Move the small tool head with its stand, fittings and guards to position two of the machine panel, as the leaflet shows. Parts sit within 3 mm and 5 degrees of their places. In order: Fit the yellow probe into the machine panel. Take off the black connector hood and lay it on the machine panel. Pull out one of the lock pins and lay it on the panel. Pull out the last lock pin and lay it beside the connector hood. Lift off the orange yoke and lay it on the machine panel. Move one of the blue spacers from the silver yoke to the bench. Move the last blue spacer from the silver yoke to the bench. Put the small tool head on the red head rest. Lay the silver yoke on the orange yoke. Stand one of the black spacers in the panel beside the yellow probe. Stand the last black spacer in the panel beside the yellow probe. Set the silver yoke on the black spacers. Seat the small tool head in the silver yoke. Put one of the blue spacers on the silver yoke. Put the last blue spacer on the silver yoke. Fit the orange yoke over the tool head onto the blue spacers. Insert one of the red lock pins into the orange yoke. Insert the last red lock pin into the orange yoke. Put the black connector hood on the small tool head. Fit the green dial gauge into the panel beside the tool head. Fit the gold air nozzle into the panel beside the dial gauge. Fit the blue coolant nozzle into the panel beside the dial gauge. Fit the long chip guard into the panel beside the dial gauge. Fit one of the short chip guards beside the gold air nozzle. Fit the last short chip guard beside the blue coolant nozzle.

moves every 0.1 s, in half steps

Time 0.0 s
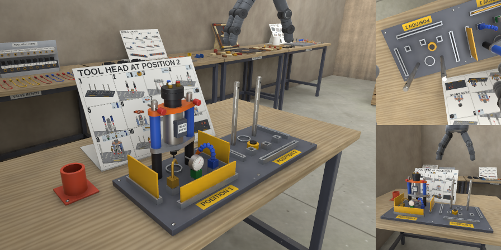C521 R549517449501600500407501464153t500408677i515590678m485590678e657413430

R498498496
R499498498
R503498501 B499501501
R505498502 B499502501
R508496503 B498503502
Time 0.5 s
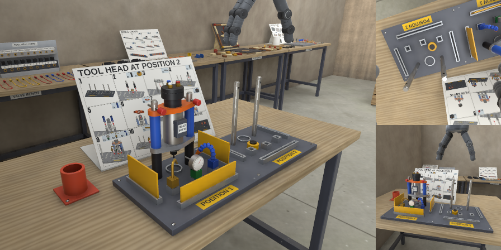C521 R549517449501600500407500464153t500408677i515590678m485590678e657413430

R510496507 B497504502
R513498509500502500500 B497506503
R516498510 B497507503
R518498516502502499500 B496507504
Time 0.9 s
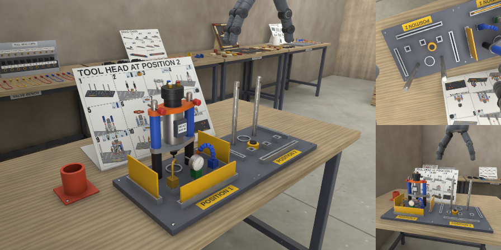C521 R549517449500600500407500464153t500408677i515590678m485590678e657413429

R521498517502502499500 B495508505
R523496518500502500500 B494509505
R524498520500502500500 B494510505
R528498523500504500500e521502502 B493511506
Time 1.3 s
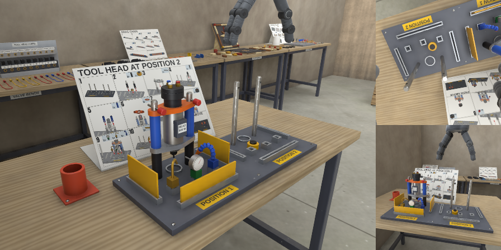C521 R549517450500600500407500464153t500408677i515590678m485590678e657414427

R529498524 B493511506
R529496524502502499500 B493512507
R534498526502502499500 B492513507
R535498528500504500500 B492513507
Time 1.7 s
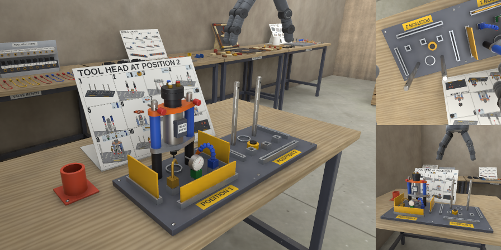C521 R549517450501600500407501464153t500408677i515590678m485590678e656414423

R537498529500504500500 B492514508
R536498532 B491514508
R536498532501504497500e524502500 B491515508
R538496531e524502500 B491515508
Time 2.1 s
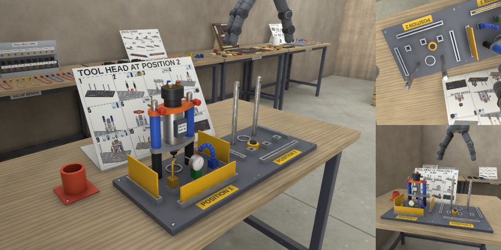C521 R549517450500600500407500464153t500408677i515590678m485590678e655415420

R538496531502504499500e528504503 B491515508
R541498532e530508504 B490515508
R541498532500504500500e528508505 B491515508
R539496533e526508504 B491515509
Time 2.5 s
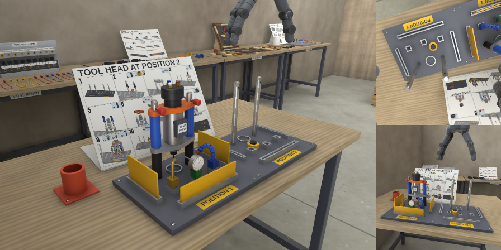C521 R550517450500600500407500465153t500408677i515590678m485590678e654416415

R537496534500504500500e524506505 B491515509
R535498530 B491515508
R537498529502504499500 B491515508
R540498530 B491514508
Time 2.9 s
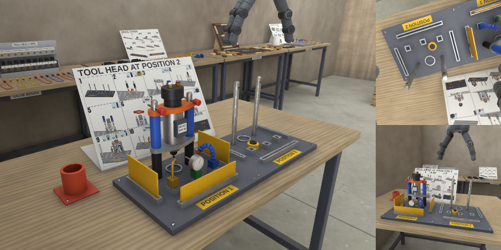C521 R549517450500600500406500465153t500408677i515590678m485590678e652417411

R537498529502504499500 B491514507
R535498528 B492513507
R532498527e515504500 B492513507
R529496526500502500500 B493512507
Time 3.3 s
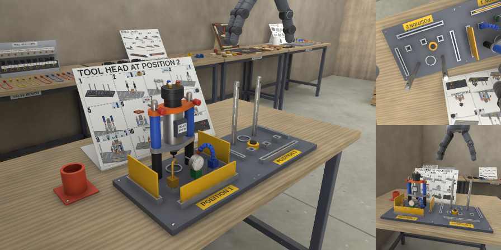C521 R550517450500600500407500464153t500408677i515590678m485590678e651418406

R528496523500504500500 B493512506
R528496523 B493511506
R527498521502502499500 B494510506
R523496518502502499500 B495509505
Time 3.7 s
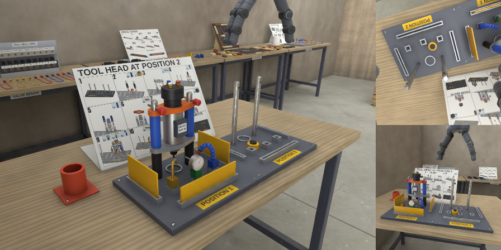C521 R549517450500600500407500464153t500408677i515590678m485590678e650420403

R521498517 B495508504
R517498514500502500500 B495507504
R516496510 B496506504
R514496507e502498499 B497506503
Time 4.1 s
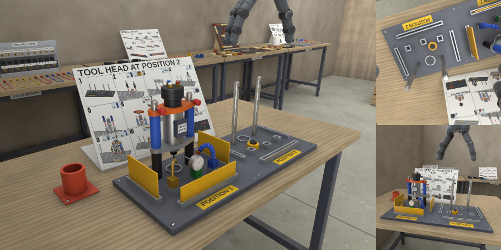C521 R549517450500600500407500464153t500408677i515590678m485590678e649421401

R510498507 B498505502
R506496504502502499500 B498503502
R505498502 B498502501
hold
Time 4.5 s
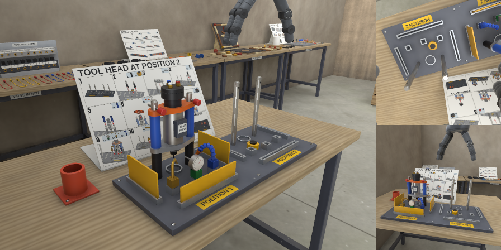C521 R549517450500600500406501465153t500408677i515590678m485590678e648420399

R501498497
hold
hold
hold
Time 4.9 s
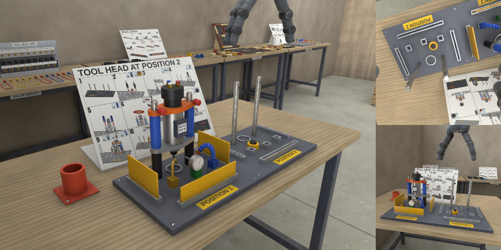C521 R550517450500600500406501465153t500408677i515590678m485590678e648420399

hold
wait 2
R499498498e500498509
Re501494513
R498498496e502492514
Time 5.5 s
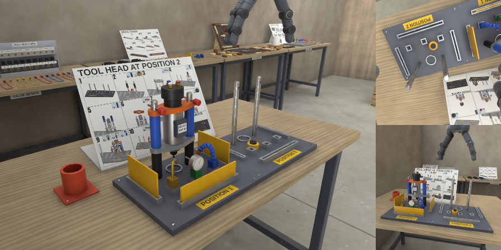C521 R550517450500600500406501465153t500408677i515590678m485590678e648418400

R500500496e502492514
Re503486516
Re504484518
Re502484519
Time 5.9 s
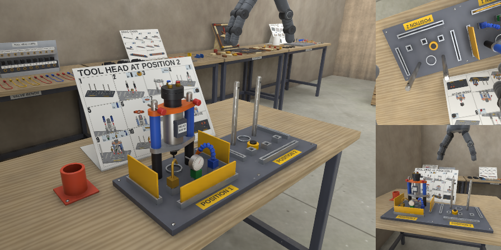C521 R550517450501600500406501465153t500408677i515590678m485590678e649415402

Re502484519
Re502482519
Re502482519
Re502484519
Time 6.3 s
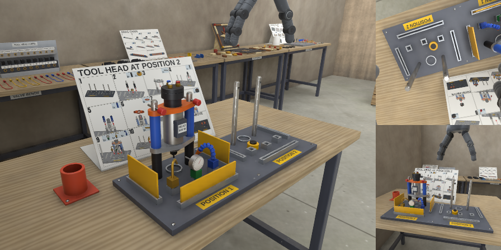C521 R550517450501600500406501465153t500408677i515590678m485590678e649410405

Re501482517
Re499482518
Re499482518
Re499482518
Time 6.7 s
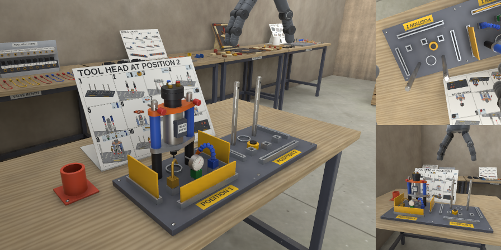C521 R550517450501600500406501465153t500408677i515590678m485590678e649406408

R498496496e498482516
Re498488516
Re499492513
Re500494509
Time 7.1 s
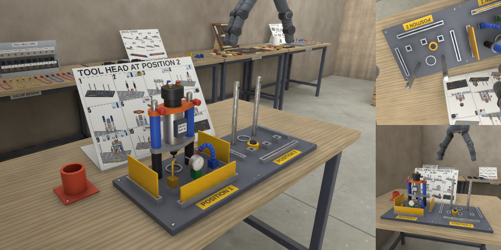C521 R549517450501600500406501465153t500408677i515590678m485590678e649402411

R501494497e501496506
Re501500506
hold
hold
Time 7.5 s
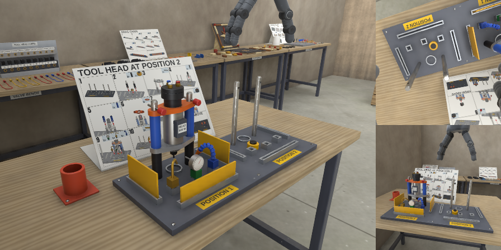C521 R550517450500600500406501465153t500408677i515590678m485590678e649400411

hold
R498496496
hold
R498498496t500503500i500497500m500497500
R498506495500496500500t500512500i500489500m500489500
R495516494500492500500i500489500m500489500
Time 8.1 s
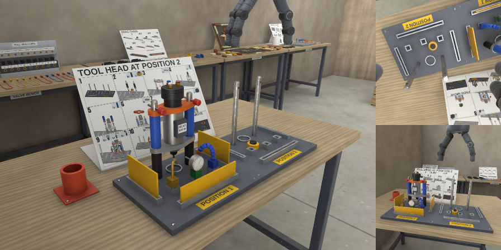C521 R549519450500600500407500463144t500416677i515582679m485582679e649401412

R493528490500486500500t500510499i500489499m500489499e497530519
R492538488501478502500t500508499i500490499m500490499e503546527
R495550485501468502500t500507500i500489500m500489500e505546526
R499558483501460502500t500506500i500488500m500488500e505540522
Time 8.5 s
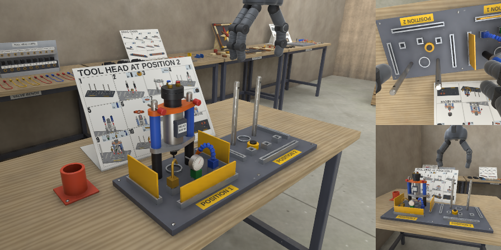C521 R548528448500600500416500446120t500427677i515569678m485569678e649407416

R503564481501454502500t500506500i500488500m500488500e512554527
R506562484501450502500t500507500i500488500m500488500e519560527
R511564491500446504500t500508500i500488500m500488500e518550520
R513560494500446504500t500508500i500488500m500488500e520550520
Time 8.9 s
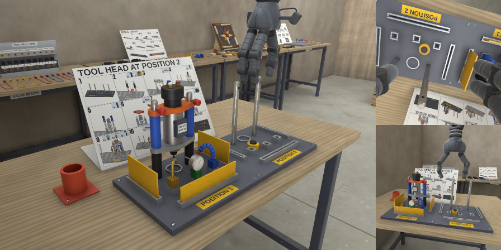C521 R550542446498600499441498419097t500435677i515554678m485554678e651417420

R513556499502448504500t500509500i500488500m500488500e523560522
R511558504502448504500t500509500i500488500m500488500e516560521
R509558511502446504500t500510500i500488500m500488500e518564520
R507558515503446503500t500509500i500488500m500488500e515562519
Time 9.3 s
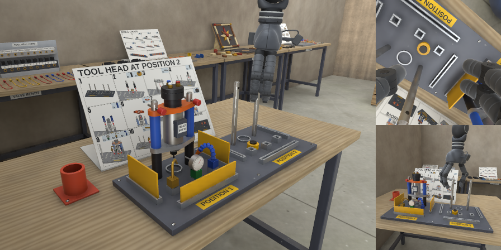C521 R552555447496600498477498403071t500446677i515540678m485540678e655428424

R506560519503448503500t500511500i500488500m500488500
R502562523503448503500t500512500i500488500m500488500e498550516
R500564524503450503500t500512500i500488500m500488500e504564518
R498568525502456504500t500512500i500488500m500488500e497560517
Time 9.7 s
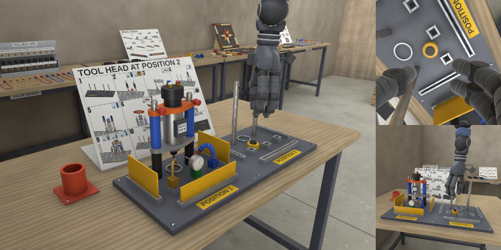C521 R553569453495600498514499401043t500460677i515526678m485526678e655439428

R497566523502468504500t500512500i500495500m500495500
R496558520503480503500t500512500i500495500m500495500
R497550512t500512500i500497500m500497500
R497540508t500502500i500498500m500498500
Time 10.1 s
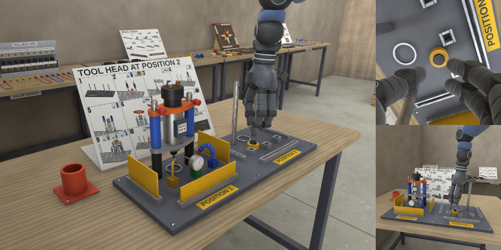C521 R552581457494600498526499404022t500475677i515519678m485519678e652447430

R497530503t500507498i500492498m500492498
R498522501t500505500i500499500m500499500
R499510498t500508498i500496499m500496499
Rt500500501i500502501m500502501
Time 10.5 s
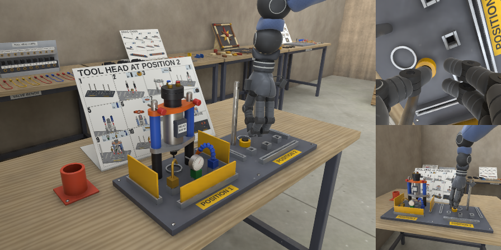C521 R552586457494600498526500403013t500481676i515516677m485516677e651450431

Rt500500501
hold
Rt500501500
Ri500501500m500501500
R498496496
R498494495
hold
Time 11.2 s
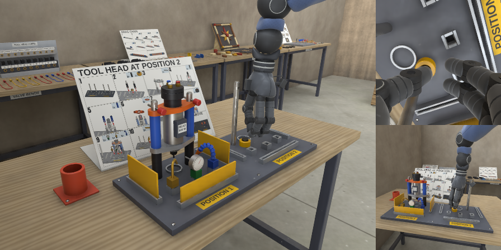C521 R552585457494600498526500403015t500480677i515518678m485518678e651450431

hold
hold
R495488502498486501500
R491480509497470503500e496504502
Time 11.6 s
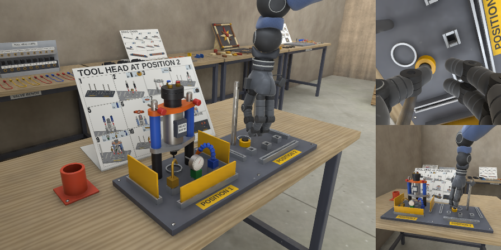C521 R551584458493600497533499405015t500480676i515518678m485518678e651450431

R485478516498458505500e497514503
R482486519496452506500
R480496518496456506500
R480500513498468505500
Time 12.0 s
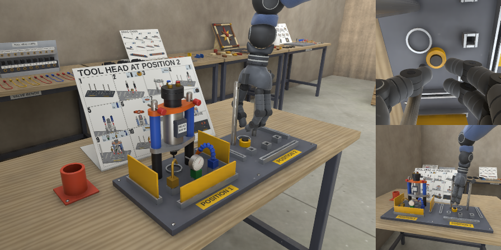C521 R547583461491599491560499420015t500480676i515518678m485518678e648451431

R489500505499482503500
R496498500501494502500
hold
hold
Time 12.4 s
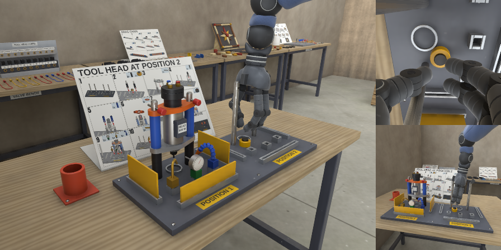C521 R546583462490599491564499423015t500480676i515518678m485518678e647451432

R501516497
R499534498
R499540498500502500500
R499532498
